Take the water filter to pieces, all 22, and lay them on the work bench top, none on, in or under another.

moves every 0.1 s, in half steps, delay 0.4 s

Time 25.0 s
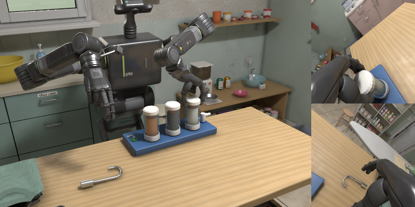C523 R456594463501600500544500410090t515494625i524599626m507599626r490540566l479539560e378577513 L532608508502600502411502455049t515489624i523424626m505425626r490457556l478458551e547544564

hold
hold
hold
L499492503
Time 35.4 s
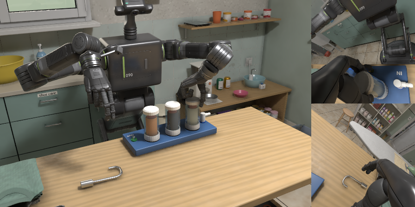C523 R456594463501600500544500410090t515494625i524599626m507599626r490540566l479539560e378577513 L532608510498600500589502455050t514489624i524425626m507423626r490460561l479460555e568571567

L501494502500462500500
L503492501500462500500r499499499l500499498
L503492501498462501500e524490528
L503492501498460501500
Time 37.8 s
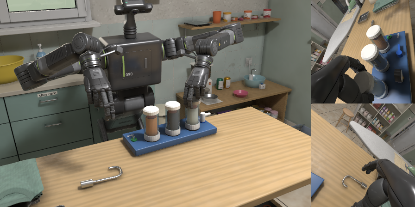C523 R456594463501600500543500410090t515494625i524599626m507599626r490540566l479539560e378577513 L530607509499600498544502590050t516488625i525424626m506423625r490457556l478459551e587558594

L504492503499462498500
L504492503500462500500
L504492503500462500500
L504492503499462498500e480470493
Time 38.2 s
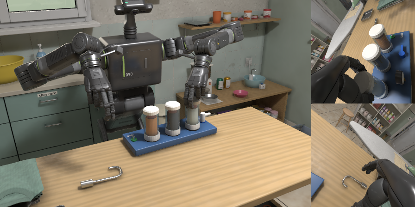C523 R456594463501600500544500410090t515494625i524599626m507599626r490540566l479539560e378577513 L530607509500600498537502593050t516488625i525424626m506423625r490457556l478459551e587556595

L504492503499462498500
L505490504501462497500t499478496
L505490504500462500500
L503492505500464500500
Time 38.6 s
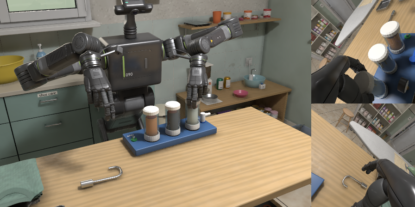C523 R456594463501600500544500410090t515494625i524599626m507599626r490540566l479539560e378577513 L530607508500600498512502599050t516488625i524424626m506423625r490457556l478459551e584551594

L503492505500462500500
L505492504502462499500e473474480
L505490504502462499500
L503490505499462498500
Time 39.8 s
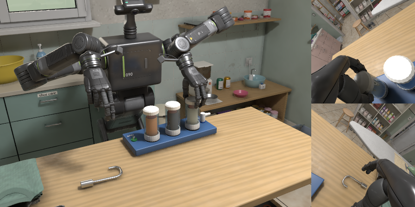C523 R456594463501600500544500410090t515494625i524599626m507599626r490540566l479539560e378577513 L531607507502600499439502579050t515489624i525425626m506423625r490457556l478459551e571540584

L501490506500498500500
hold
hold
hold
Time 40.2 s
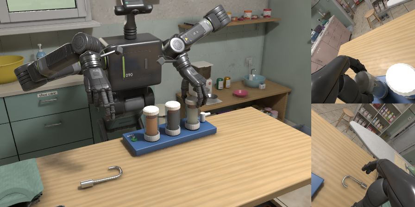C523 R456594463501600500544500410090t515494625i524599626m507599626r490540566l479539560e378577513 L531607507502600499424502565050t515488624i525425626m506423625r490457556l478459551e566538581

L502490504502486499500
L502490504500472500500
L502490504500462500500
L503490505500462500500
L503490505500462500500
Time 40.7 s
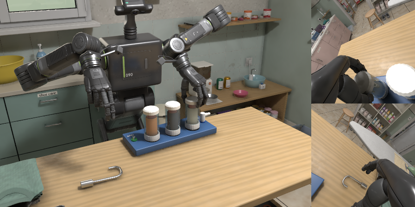C523 R456594463501600500544500410090t515494625i524599626m507599626r490540566l479539560e378577513 L531607507502600499424502565050t515488624i525425626m506423625r490457556l478459551e566538581

L503490505500464500500
L501490506501464502500e469498480
L501490506501462502500
L501490506500462500500t502478497m501512497
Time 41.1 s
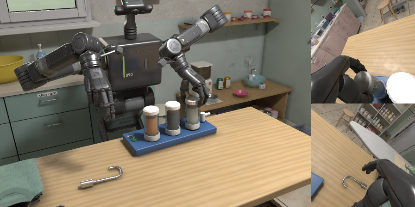C523 R456594463501600500543500410090t515494625i524599626m507599626r490540566l479539560e378577513 L531607507502600500411502546050t514489624i525425626m506423625r490457556l478459551e561538577

L501490506500462500500
L501490506500464500500
L500492504500464500500
L500492504500462500500
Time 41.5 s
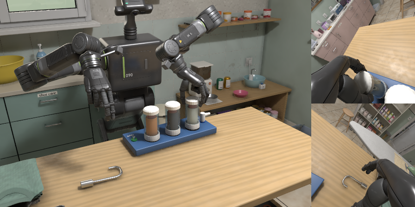C523 R456594463501600500543500410090t515494625i524599626m507599626r490540566l479539560e378577513 L531607507501600500402501522050t515489624i525425626m506423625r490457556l478459551e556538573

L498492505500462500500
L498492505500464500500e478506485
L500490504500464500500
L500490504501462502500
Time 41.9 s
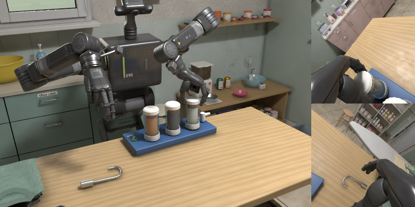C523 R456594463501600500544500410090t515494625i524599626m507599626r490540566l479539560e378577513 L532607507502600501400502496050t515489625i525425626m507423626r490457556l478459551e552539570

L498492505501462502500
L498492505500462500500
L498492505500466500500
L497492504498478501500
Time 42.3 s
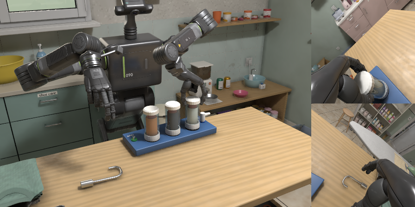C523 R456594463501600500544500410090t515494625i524599626m507599626r490540566l479539560e378577513 L532607508502600501405502470050t515489625i525425626m507423626r490457556l478459551e548541566

hold
hold
R503494505t500502500i500499500m500498500 L499496503
R507494508501500497500t500504500i500496500m500496500 L499498503t501483498i497510498m500509497
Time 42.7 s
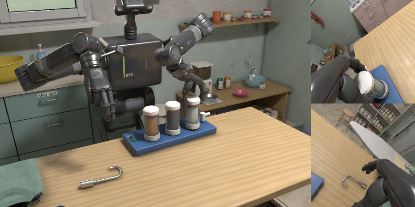C523 R456594463501600500544500410090t515494625i524599626m507599626r490540566l479539560e378577513 L532607508501600502416502446050t515489625i525425626m507423626r490457556l478459551e545544563

R512494509502500495500t500504500 L499498503t500494500i499504500m500503500
R513496511502500495500t500506500i500495500m500494500 L499498503500502500500t500501500i500499500m500499500
R514496513503500496500t500504500 L499492503500512500500t500501500i501499500m500499500
R514494513503500496500t500506500i500495500m500494500 L499488503500526500500t500502500i500499500m500498500e501484511
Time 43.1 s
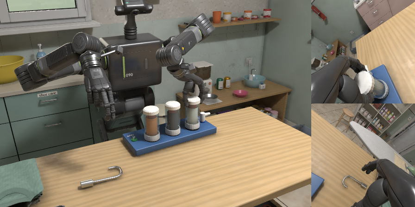C523 R456594463501600500544500410090t515494625i524599626m507599626r490540566l479539560e378577513 L532607508501600502418502443050t515489625i525425626m507423626r490457556l478459551e545545563

R519492515503500494500t500503500i500491500m500495500 L499488503498538501500t500502500i500499500m500498500
R523492517502500492500t500506500i500490500m500493500 L499494503500548500500t500506500i500494500m500494500r500501501l500501501
R524494519502500492500t500509500i500491500 L501496502500566500500t500509500i499486499m500488499r500501502l501502503
R524496519504500491500t500510500i500497500m500493500 L502498504500586500500i499486499r500502506l500502505e542474536
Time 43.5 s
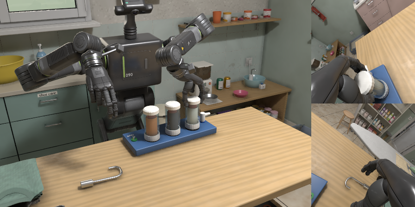C523 R458593465504600501543500410077t515501625i524593626m507593626r490540566l479539560e379577512 L532607508501600502416502445054t516490625i525422626m507421626r490457556l478459551e545545563

R525494521504500491500t500509500i500496500 L502498504500596500500t499503499i499492499m499494499r500501504
R527494524504500491500t500504500i500496500m500493500 L502498504500598500500t499499500i499499500
R526498522504500491500t500502500i500495500m500494500 L502500504501598502500r500502503l500499503e567496552
R524496519504500491500t500505500i500494500m500494500 L501496502499598503500t500499500r500502503
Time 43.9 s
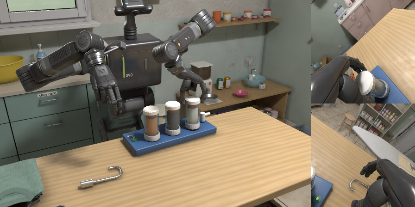C523 R462592468509600503543499410062t515507625i524583626m506586626r490540566l479539560e380578512 L532605508502600501403502476066t516496625i525416626m507415626r490458557l478460552e548541567

R522494515504500491500t500504500i500494500m500494500 L502496504498598501500i500501500r500501503l500499503
R519494515502500492500t500506500i500493500m500494500 L502496504498596501500r500500502e573522558
R517494514503500494500t500505500i500493500m500494500 L502498504500598500500l501500501
R515496515502500495500t500507500i500493500m500494500 L502498504500594500500r500499502l501501501
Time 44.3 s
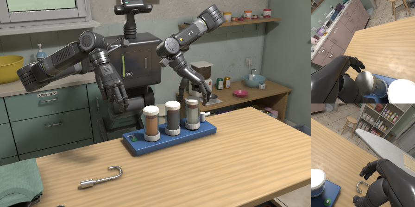C523 R468592472515599507543499410048t515515625i524578626m506578626r490540566l479539560e381578511 L531605508502600501409501542075t515498624i524408625m506409625r490459561l478461556e560537577

R513496511502500495500t500507500i500493500m500494500 L504498503498578501500
R510496510t500507499i500493499m500494499 L504500503499560503500e536530528
R507494510501500497500t500506499i500493499m500494499 L503510501499544503500
R505496509501500497500t500505500m500494500 L501516502500532500500
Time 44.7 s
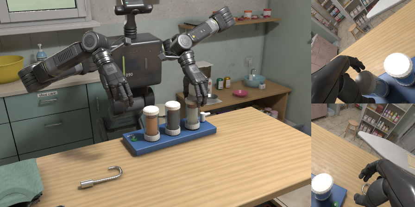C523 R472591474520597509543499410035t515521625i524570626m506571626r490540566l479539560e382579511 L531605509502600499457501590074t515498624i524409625m506409625r490461565l478460559e575541588

R503500505 L500516504500518500500
R502498504t500503500
Ri500499500m500498499
Rt501509497i499496499m500495498r500500498l500500499 L501498502500500500500
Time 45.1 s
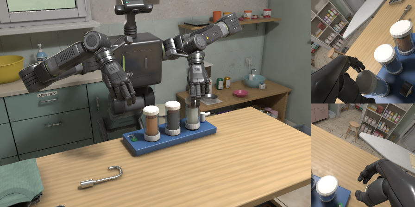C523 R474591476523597510543499410019t515529624i524562625m506564625r490540566l479539560e383578511 L531606509501600498501502600074t515498624i524409625m506409625r490460566l479461560e583548594

Rt500502499i499500500m500499499r500500499l500501500
Rt500506498i499498499m500497499r500500499l500500499
R506498506502500499500t499496502i500502501m500502501r500500501l500500501 L498496501
R517498511503500496500t500501500i500499500m500499500r500501500l500500499 L497496499
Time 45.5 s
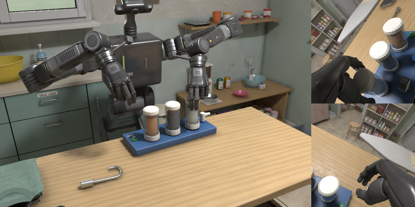C523 R475591477524597510543499410012t515533624i524559625m506560625r490540566l479539560e383579510 L531608509501600498509502600074t515498624i524409625m506409625r490460566l479461560e584550595

R531500520502500495500t501507498i500496499m500497499r500501498l500500498 L496496497
R542500527502500492500t500499501i501501501m500502501r500500501l500500501
R554502537504500491500i501502501m500502501l500500501 Lt500499500m500501500
R567500543505500488500t499495502r500500502 Lt500490500i500505500m500505500r500500499l500500499
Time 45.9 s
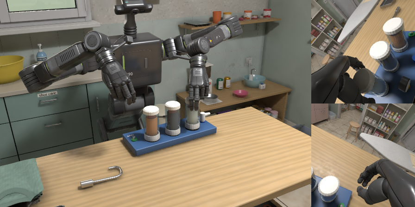C523 R475591477524596511543499410005t515537623i523557624m506557624r490540565l479539559e383579510 L531608509501600499509501600074t515498624i524409625m506409625r490460566l479461560e584550595

R575502550506500485500 Lt500497500i500502500m500502500r499500500l500501500
R575504550508500485500 Lt500495500i500505500m500505500r499500500
R574504548508500485500i500499500 Lt500496500i500505500m500505500r500500501
R575502546506500485500
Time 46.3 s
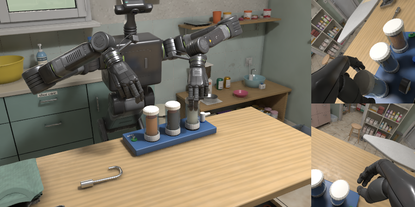C523 R483591482529595513543499410006t515537624i524558626m506558625r490540566l479539559e387579509 L531608509501600499509501600074t515497624i524409625m506409625r490460566l479461560e584550594

R571508539506500485500 Lt500496500i500505500m500505500l500499500
R563518532505500488500 Lt500501500i500505500m500505500
R542528523504500491500t500501500m500499500 Li500510500m500509500
R518534513 Li500505500m500505500
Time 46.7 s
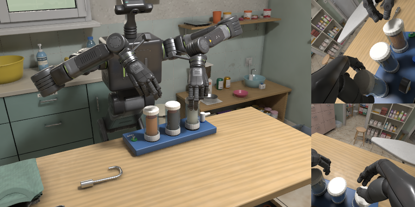C523 R499592491538591517543499410008t515535624i524559626m506558625r490541566l478539559e397581506 L531608509501600499509501600062t515491624i523414625m506414625r490460566l479462560e584550594

R503530505 Li500499500m500508500
R497522504 Lt500491499i500504499m500503499r500500499
R497510504 Lt501477497i499510498m500508497r500500497l501500498
R499504503 Lt502465493i499517497m500514495
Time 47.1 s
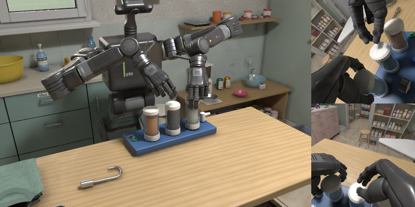C523 R512595498545587520543499410007t515535624i524558626m506558625r490541566l478539559e406584504 L531608509501600498509501600055t515490624i524421625m506421625r490460566l478461560e584550594

R499504503 Lt503466493i498517497m500516495r500500497l501500497
Lt503465492i498519497m500518495r500500497
Rm500501501 Lr500500497l501500498
Lr500500497l500500498
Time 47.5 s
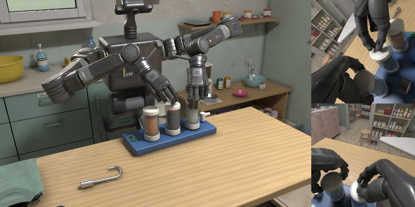C523 R512600498546586520543498410006t515536624i524558626m507557625r490541566l478539559e405587504 L531608509501600498509501600051t515489624i524422625m506423625r490460565l478461559e584550594

Li498519496r500500497l500500498
L496498502
Lr500499497l500499498
hold
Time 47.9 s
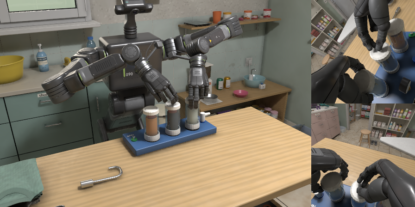C523 R512600498546586520543498410006t515536624i524558626m506557625r490541566l478539559e405587504 L531608509501600498509501600049t515488624i524423625m506424625r490460562l479461556e584550594

hold
R499508503m499502502 Lr499499499l500499498
R499512503
R497516504 L496496502
R497518504 L496494500t504465491r500499499
R497520504 L496490500
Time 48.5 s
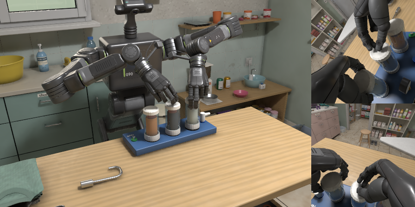C523 R512600498546586520543498410006t515536624i524558626m506557625r490541566l478539559e405587504 L531608509501600498509501600049t515488624i524423625m506424625r490459558l479459553e584550594

R497522504m500503503 L496488500
Rm500504503 L496484502
L496482502
Rm500506504
